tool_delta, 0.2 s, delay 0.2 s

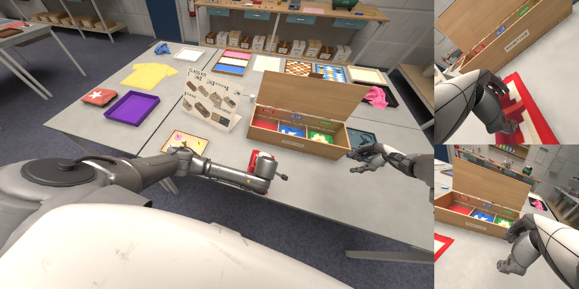R 515 486 261, -23 96 13, 50 0 87, 49, tips 13 18 134, 25 83 135, 7 84 135, -11 84 131. L 238 706 349, 0 100 1, -35 1 -94, 65, tips 12 -11 134, 25 -91 135, 6 -91 135, -11 -92 131. Base. Head 20 54. Camera 743, 0 81 58, 100 0 0

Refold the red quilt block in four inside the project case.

R500500500500499501499t500500500m500500500r500500500 L499500503500500500501t500500500m500500500r500500500
